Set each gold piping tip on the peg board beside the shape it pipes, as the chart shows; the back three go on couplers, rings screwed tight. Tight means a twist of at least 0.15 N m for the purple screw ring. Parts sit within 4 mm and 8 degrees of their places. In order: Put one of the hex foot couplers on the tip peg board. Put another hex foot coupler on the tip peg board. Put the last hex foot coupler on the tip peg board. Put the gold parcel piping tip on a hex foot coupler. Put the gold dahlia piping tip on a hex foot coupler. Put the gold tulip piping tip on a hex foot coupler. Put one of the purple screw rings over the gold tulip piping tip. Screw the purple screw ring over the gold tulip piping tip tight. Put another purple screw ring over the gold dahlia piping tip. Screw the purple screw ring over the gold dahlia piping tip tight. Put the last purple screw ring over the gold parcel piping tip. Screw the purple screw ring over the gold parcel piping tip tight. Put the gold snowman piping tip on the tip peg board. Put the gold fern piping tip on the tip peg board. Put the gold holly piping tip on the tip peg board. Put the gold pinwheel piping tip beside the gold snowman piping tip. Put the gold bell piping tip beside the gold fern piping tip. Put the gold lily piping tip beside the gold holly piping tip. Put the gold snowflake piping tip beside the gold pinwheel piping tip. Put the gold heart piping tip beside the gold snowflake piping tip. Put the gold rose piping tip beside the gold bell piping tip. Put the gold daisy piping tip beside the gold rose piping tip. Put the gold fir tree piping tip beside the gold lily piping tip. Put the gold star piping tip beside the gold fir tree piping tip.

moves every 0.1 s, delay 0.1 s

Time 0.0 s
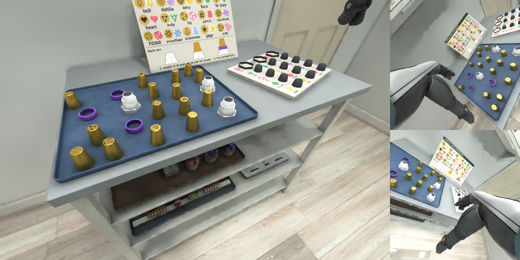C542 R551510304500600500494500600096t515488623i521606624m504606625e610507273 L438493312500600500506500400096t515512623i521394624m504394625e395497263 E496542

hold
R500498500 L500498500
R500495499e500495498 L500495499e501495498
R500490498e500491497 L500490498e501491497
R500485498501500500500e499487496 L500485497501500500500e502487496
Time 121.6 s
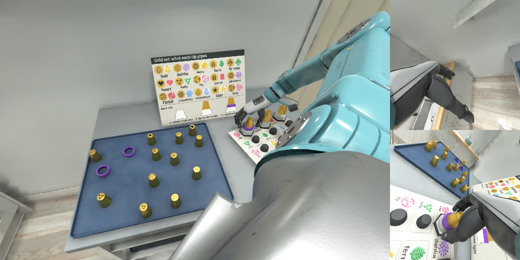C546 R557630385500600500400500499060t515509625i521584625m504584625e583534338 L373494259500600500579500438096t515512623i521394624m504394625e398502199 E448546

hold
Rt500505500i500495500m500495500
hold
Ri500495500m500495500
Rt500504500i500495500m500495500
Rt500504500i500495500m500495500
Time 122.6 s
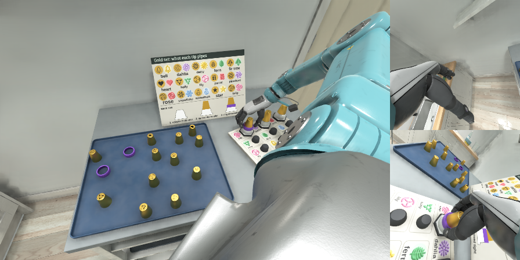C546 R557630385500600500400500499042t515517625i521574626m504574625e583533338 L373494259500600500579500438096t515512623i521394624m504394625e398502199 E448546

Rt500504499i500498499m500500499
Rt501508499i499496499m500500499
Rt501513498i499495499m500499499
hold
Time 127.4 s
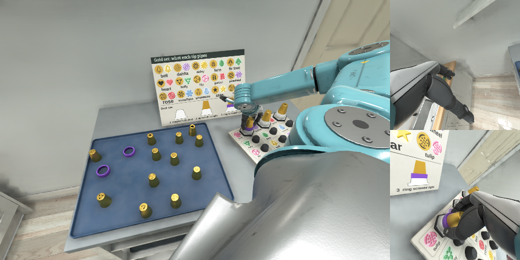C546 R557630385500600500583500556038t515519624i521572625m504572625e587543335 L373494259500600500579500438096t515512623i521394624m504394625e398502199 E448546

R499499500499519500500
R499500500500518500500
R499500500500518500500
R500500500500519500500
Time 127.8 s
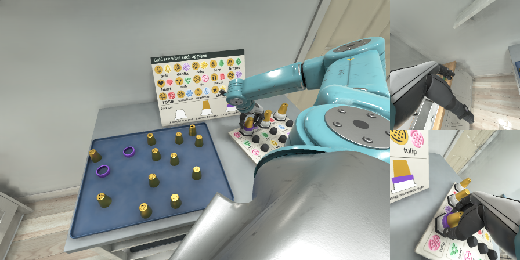C546 R557630385500600500594500535038t516519624i521572625m504573625e583543339 L373494259500600500579500438096t515512623i521394624m504394625e398502199 E448546

R500500500500519500500
R499500500500519500500
R500500500500519500500
R500501500500518500500
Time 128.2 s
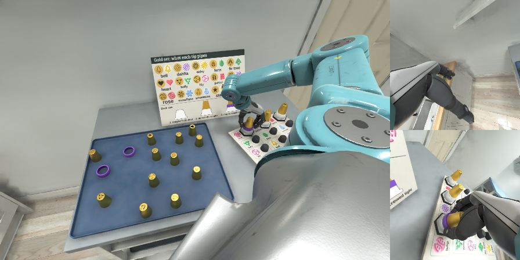C546 R558630385500600500600500503038t516519624i521572625m504573625e576543343 L373494259500600500579500438096t515512623i521394624m504394625e398502199 E448546

R500500500500518500500
R500500500500519500500
R499500501500518500500
R499500501500515500500
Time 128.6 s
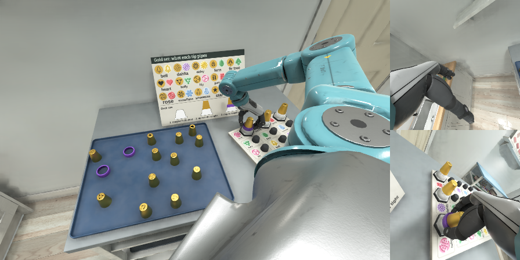C546 R558630385500600500598500479038t516519624i521572625m504573625e573544345 L373494259500600500579500438096t515512623i521394624m504394625e398502199 E448546

R500500500500511500500
R500500500t500510499i499493499
hold
R499500500500500500500
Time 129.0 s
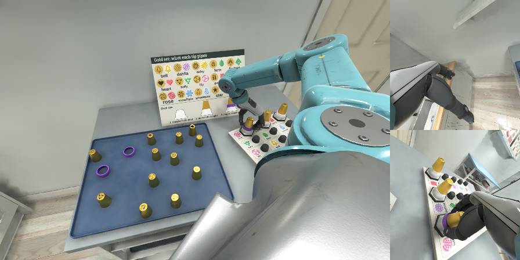C546 R558630385500600500594500467039t515519624i521572625m504573625e571544346 L373494259500600500579500438096t515512623i521394624m504394625e398502199 E448546

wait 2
Rt500508499i500494499m501497499
Rt500503500i500498500m500499500
Rt500499500i500501500m500501500
Rt500499500i500501500m500501500
Rt500498500i500502500m500502500
Rt500497500i500502500m500502500
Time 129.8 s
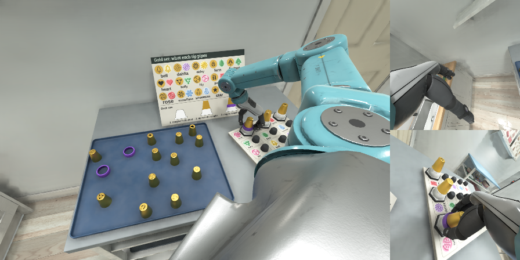C546 R557630385500600500594500467042t515517625i521575625m504575625e571544346 L373494259500600500579500438096t515512623i521394624m504394625e398502199 E448546

Rt500494500i500506500m500506500
Rt500492500i499510500m500509500
Rt500494500
Ri500504500
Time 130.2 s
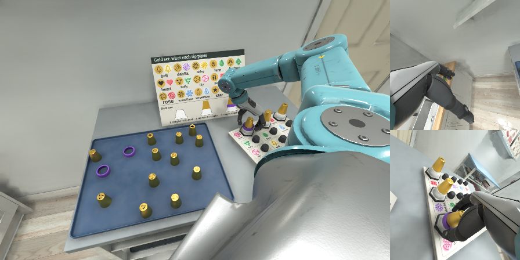C546 R557630385500600500594500467058t515510625i521584625m504583625e571544346 L373494259500600500579500438096t515512623i521394624m504394625e398502199 E448546

hold
hold
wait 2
R501500500500491500500
R501500500500479500500
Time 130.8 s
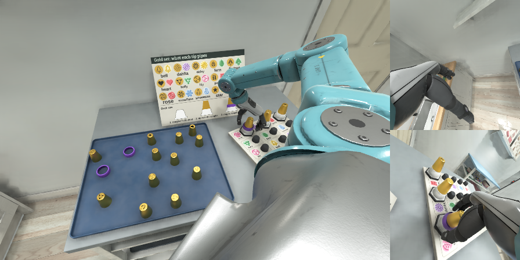C546 R557630385500600500595500468060t515509625i521584625m504584625e571544346 L373494259500600500579500438096t515512623i521394624m504394625e398502199 E448546

R501500500500467500500
R500500500500457500500
R500500500500453500500
R500500500500452500500
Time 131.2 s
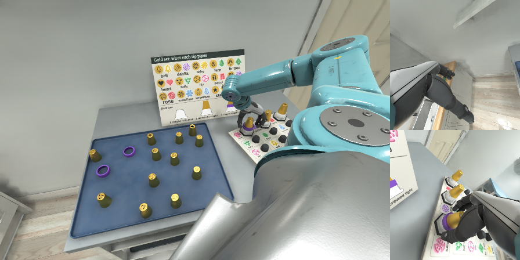C546 R558630385500600500596500529060t515509625i521584625m504584625e581543340 L373494259500600500579500438096t515512623i521394624m504394625e398502199 E448546

R500500500500452500500e531497475 Le500499500
R500501499500453501500
R500501499500453501500
R501500500500452500500e527494470
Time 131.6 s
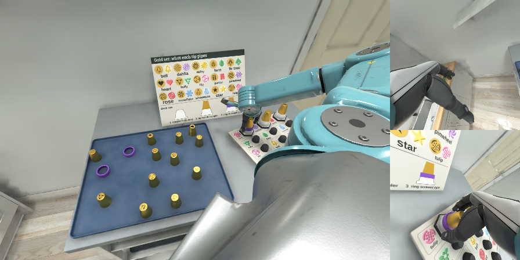C546 R557630385500600500561500579060t515509625i521584625m504584625e590542332 L373494259500600500579500438096t515512623i521394624m504394625e398502199 E448546

R501499501500452500500
R500500500500452501500
R501501500500452501500
R501500500500454501500
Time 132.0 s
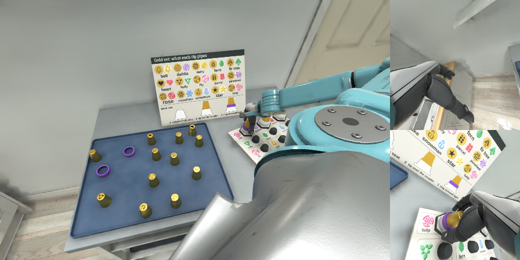C546 R557630385501600500494500600060t515509625i521584625m504584625e599538321 L373494259500600500579500438096t515512623i521394624m504394625e398502199 E448546

R501499501500464501500
R501499502500474501500
R501500502500478501500
R500500502500479500500
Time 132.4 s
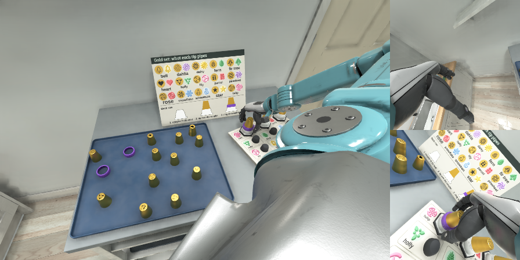C546 R557630385501600500447500585060t515509625i521584625m504584625e596529324 L373494259500600500579500438096t515512623i521394624m504394625e398502199 E448546

R499500502500474500500e480491519
R499501500500463500500
R500501499499455500500
R500501499499452500500
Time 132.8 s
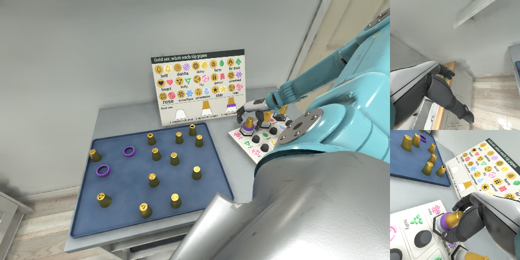C546 R557630386500600501414500551060t515509625i521584625m504584625e588525332 L373494259500600500579500438096t515512623i521394624m504394625e398502199 E448546

R501501498499459500500
R501500496499472500500
R500499496499485500500
R500499497499494500500
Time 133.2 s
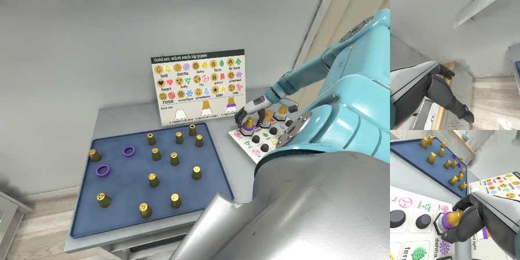C546 R557630385500600500400500502060t515509625i521584625m504584625e584532337 L373494259500600500579500438096t515512623i521394624m504394625e398502199 E448546

hold
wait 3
R499500501
hold
hold
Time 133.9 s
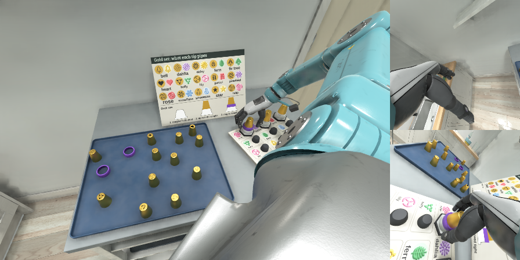C546 R557630384500600500400500499060t515509625i521584625m504584625e583533338 L373494259500600500579500438096t515512623i521394624m504394625e398502199 E448546

hold
Rt500506500i500495500m500495500
hold
Ri500495500m500495500
Rt500504500i500495500m500495500
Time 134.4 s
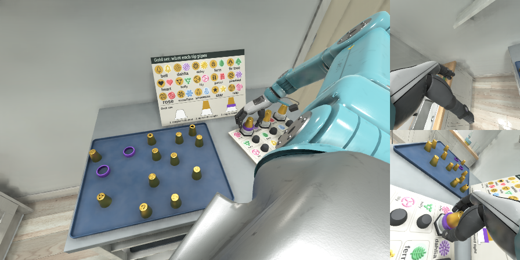C546 R557630384500600500400500499051t515514625i521580625m504580625e583533338 L373494259500600500579500438096t515512623i521394624m504394625e398502199 E448546

Rt500504500i500495500m500495500
Rt500504500i500495500m500495500
Rt500504500i500495500m500495500
Rt500504500i500495500m500495500
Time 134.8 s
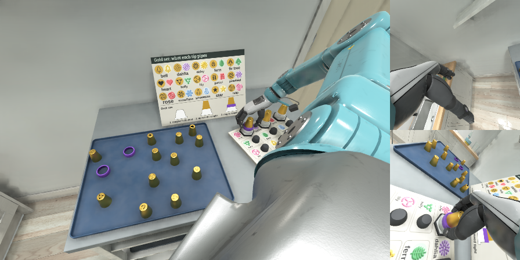C546 R557630384500600500400500499042t515517625i521575625m504574625e583533338 L373494259500600500579500438096t515512623i521394624m504394625e398502199 E448546

Rt500499500i499500500m500495500
R500500500t500504499i500498499m500500499
Rt500508498i500496499m500499499
Rt501509498i500495499
hold
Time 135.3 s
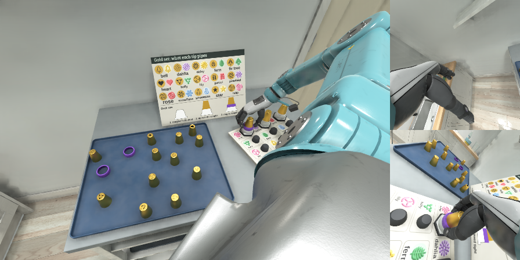C546 R557630384500600500400500499040t515519624i521574625m504573625e583533338 L373494259500600500579500438096t515512623i521394624m504394625e398502199 E448546

Rt501509499i500493499m500497499
R500500500501503500500t501510499
R500500500501506500500
R500500500500511500500i499493499
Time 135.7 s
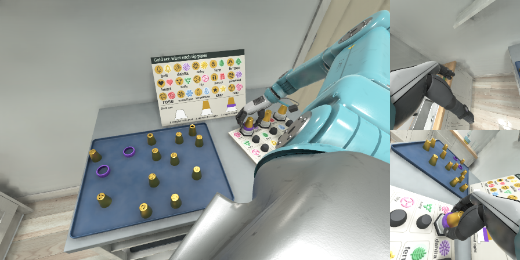C546 R557630385500600500400500504039t515519624i522573625m504573625e584532338 L373494259500600500579500438096t515512623i521394624m504394625e398502199 E448546

R500500500500516500500
R500500500500519500500
R499500500500519500500
R499500500500519500500
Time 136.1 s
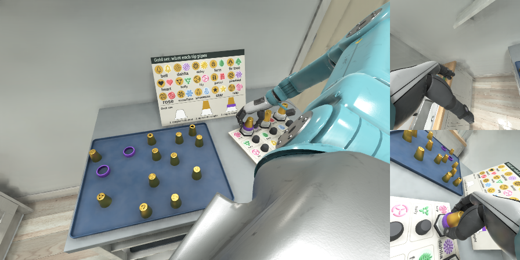C546 R557630385500600500404500529039t515519624i521573625m504573625e585528336 L373494259500600500579500438096t515512623i521394624m504394625e398502199 E448546

R499500500500519500500
R500500500500518500500
R500500500500518500500
R500500500500519500500
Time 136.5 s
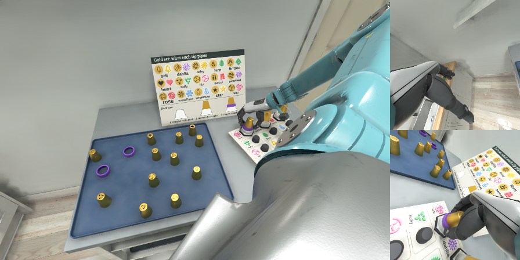C546 R557630385500600500416500554039t514519624i521573625m504573625e587525333 L373494259500600500579500438096t515512623i521394624m504394625e398502199 E448546

R499499501500519500500
R499499501500519500500
R500500501500519500500
R500500501500518500500
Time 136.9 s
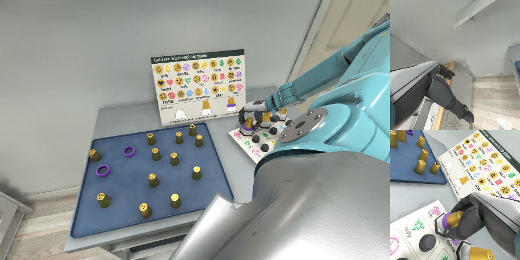C546 R556630385500600500432500573039t515519624i521573625m504573625e589524331 L373494259500600500579500438096t515512623i521394624m504394625e398502199 E448546

R500500500500518500500
R500500500501519500500
R500500500501519500500e516519483
R499500500500519500500
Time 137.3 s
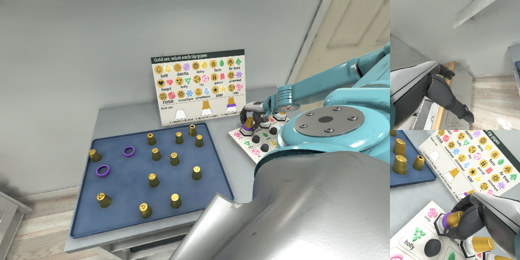C546 R557630385500600500454500589039t515519624i521573625m504573625e597529324 L373494259500600500579500438096t515512623i521394624m504394625e398502199 E448546

R499499501500519500500
R499499501500518500500
R500500500500518500500
R500500500500519500500
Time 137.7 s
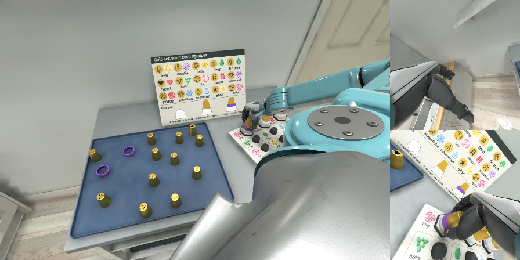C546 R557630385500600500480500598039t514519624i521573625m504573625e600535320 L373493259500600500579500438096t515512623i521394624m504394625e399502199 E448546

R500500501500519500500e501511500
R500500500500518500500
R500500500501518500500
R500500500500519500500
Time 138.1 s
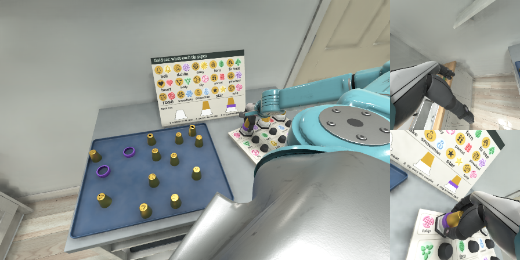C546 R557630386500600500511500599039t514519624i521573625m504573625e599540321 L373494259500600500579500438096t515512623i521394624m504394625e398502199 E448546

R499500501500519500500
R499500501500519500500
R500500500500519500500
R500500500500519499500
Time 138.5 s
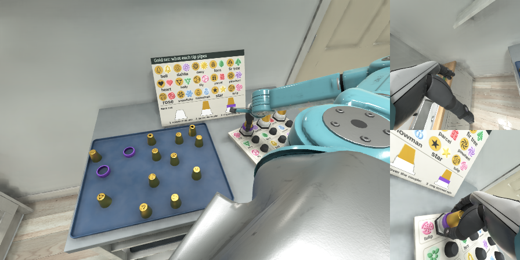C546 R557630386500600500539500592039t514519624i521573625m504573625e596542325 L373494259500600500579500438096t515512623i521394624m504394625e398502199 E448546

R500500501500518499500
R500500501500518500500t503510499
R500500500500519500500
R500500500500519500500
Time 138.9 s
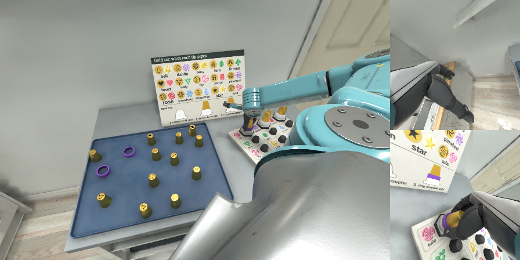C546 R557630386500600500563500578039t515519624i521573625m504573625e591543331 L373494259500600500579500438096t515512623i521394624m504394625e398502199 E448546

R500500500500519500500
R500500500500519500500
R500500500500519500500
R501500501499519500500
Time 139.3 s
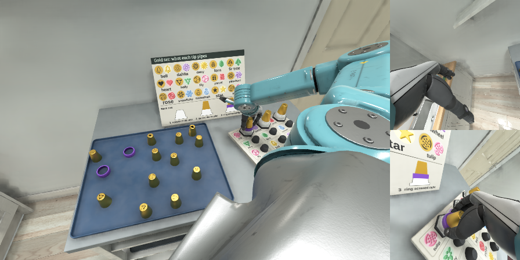C546 R557630386500600500582500558039t513519624i521573625m504573625e586543335 L373494259500600500579500438096t515512623i521394624m504394625e398502199 E448546

R501500501499519500500
R500500501500519499500t506511498
R500500501500519499500
R500500500500519500500
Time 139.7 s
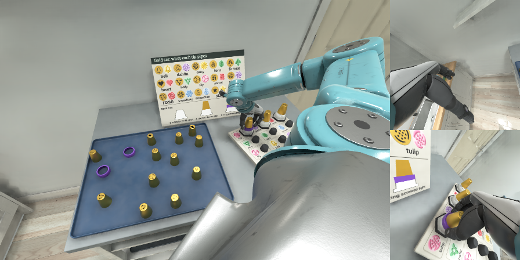C546 R557630386500600500593500537039t512519624i521573625m504573625e582543339 L373494259500600500579500438096t515512623i521394624m504394625e398502199 E448546

R501500500500519500500t509511499
R501500501500520500500
R501500501500520500500
R500500501500519500500
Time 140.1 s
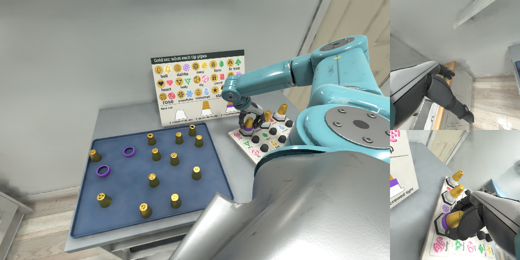C546 R557630386500600500600500510039t513519624i522573625m504573625e578543342 L373494259500600500579500438096t515512623i521394624m504394625e398502199 E448546

R500501499500519500500
R500500499500520500500
R501500498500520500500
R501501498500517500500
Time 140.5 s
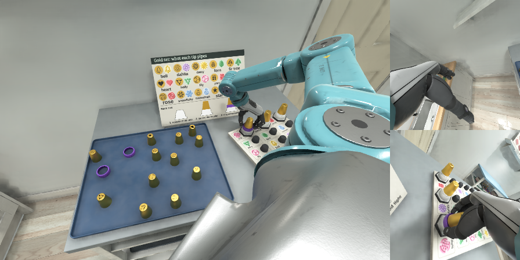C546 R558630386500600500598500482037t517520625i522571625m504574625e573544345 L373494259500600500579500438096t515512623i521394624m504394625e398502199 E448546

R500501498499512500500t501509498m500495499
R499501498499507500500
hold
R499501498500501500500
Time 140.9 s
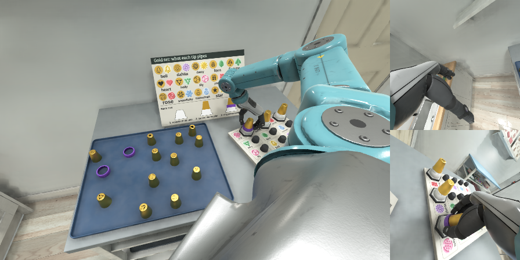C546 R558630386500600500594500467037t517521624i522571625m504574625e570544346 L373494259500600500579500438096t515512623i521394624m504394625e398502199 E448546

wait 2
Rt501506499i499497499m500497499
Rt500501500i500499500m500499500
Rt500499500i500501500m500501500
Rt500499500i500501500m500502500
Rt500498500i500502500m500502500
Rt500497500i500502500m500503500
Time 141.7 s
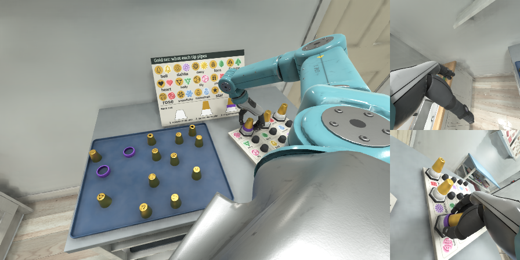C546 R558630386500600500594500467040t518519624i522573625m504575625e570544346 L373494259500600500579500438096t515512623i521394624m504394625e398502199 E448546

Rt499493500i500508500m500507500
Rt499490500i499512500m500509500
Rt498492500i499510500
hold
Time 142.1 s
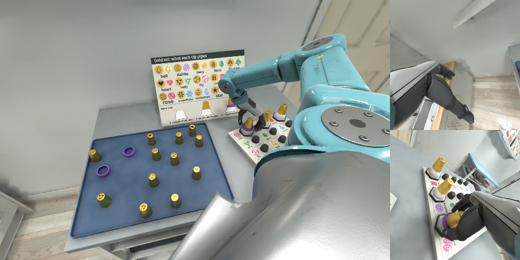C546 R558631385500600500594500467057t517511624i521582625m504583625e570544346 L373494259500600500579500438096t515512623i521394624m504394625e398502199 E448546

Ri500501500
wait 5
R501500500
hold
hold
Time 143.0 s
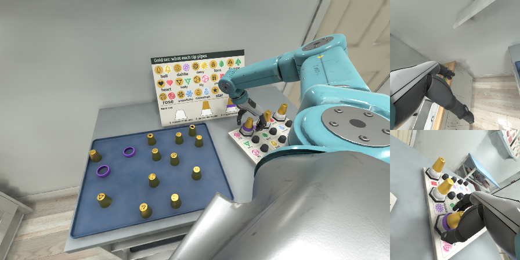C546 R558631385500600500594500467062t515508624i521585625m504585625e570544346 L373494259500600500579500438096t515512623i521394624m504394625e398502199 E448546

R500500500500491500500
R500500500500479500500
R500500499500467500500
R500501499500459500500
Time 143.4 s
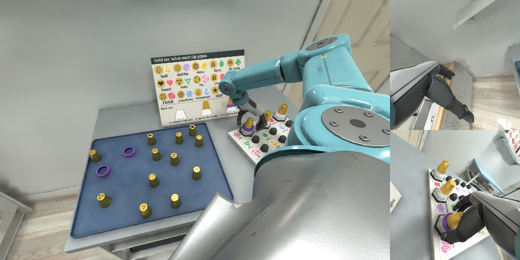C546 R558631385500600500598500481062t515508624i521585625m504585625e573544345 L373494259500600500579500438096t515512623i521394624m504394625e398502199 E448546

R500500500500455500500
R500500500500454500500
R501500500500454500500e530499475
R500500500500454501500
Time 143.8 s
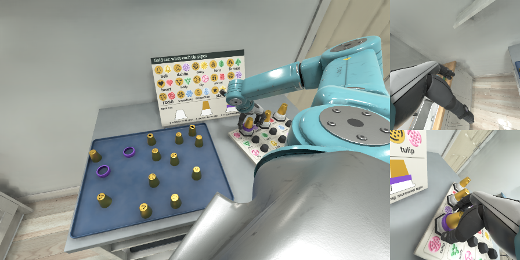C546 R558631386500600500590500543062t515508624i521585625m504585625e583543338 L373494259500600500579500438096t515512623i521394624m504394625e398502199 E448546

R500500500500454501500
R500500500500454500500e526493472
R500500500500454500500
R500500500500454501500
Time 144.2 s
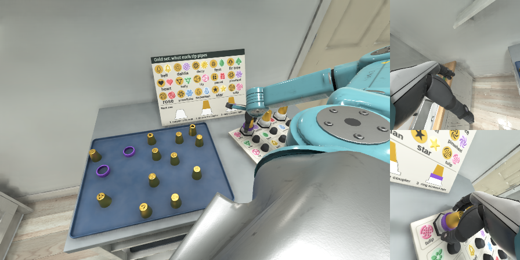C546 R557630386501600500534500594062t515508624i521585625m504585625e597539324 L373494259500600500579500438096t515512623i521394624m504394625e398502199 E448546

R501500500500454501500
R501500500500456501500
R500499500500466501500
R498499500500478501500
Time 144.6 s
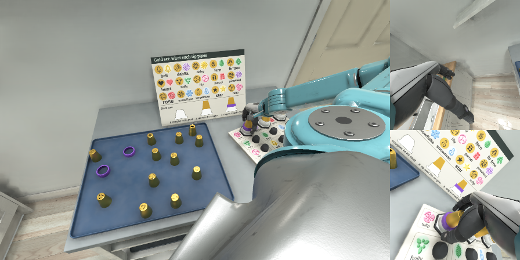C546 R557630385501600500476500597062t515508624i521585625m504585625e599534321 L373494259500600500579500438096t515512623i521394624m504394625e398502199 E448546

R498499500500489501500
hold
hold
hold
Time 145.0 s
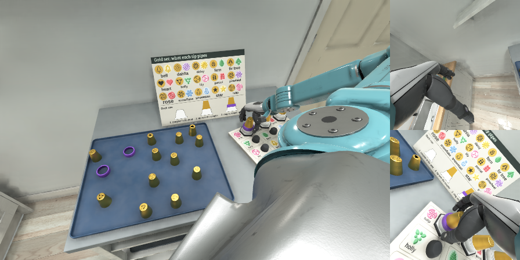C546 R557630385500600500456500590062t515508624i521585625m504585625e598530323 L373494259500600500579500438096t515512623i521394624m504394625e398502199 E448546

R500501500
hold
R500501500
hold
hold
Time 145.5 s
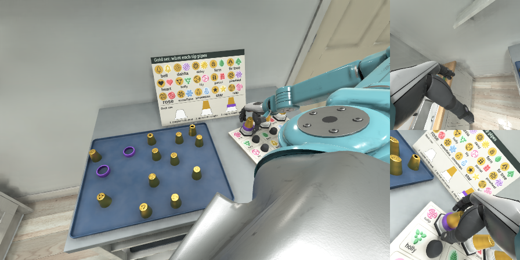C546 R557630385500600500457500590062t515508624i521585625m504585625e598531323 L373494259500600500579500438096t515512623i521394624m504394625e398502199 E448546

hold
Rt500505500i500494500m500495500
hold
Rt500505500
Rt500504500i500495500m500495500
Rt500504500i500495500m500495500
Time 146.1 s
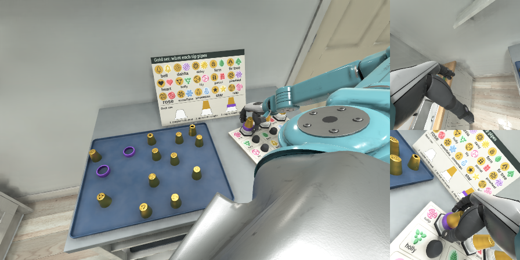C546 R557630385500600500457500590053t515512624i521580625m504581625e598531323 L373494259500600500579500438096t515512623i521394624m504394625e398502199 E448546

Rt500504500i500495500m500495500
Rt500504500i500495500m500495500
Rt500504500i500495500m500495500
Rt500504500i500501500m500495500
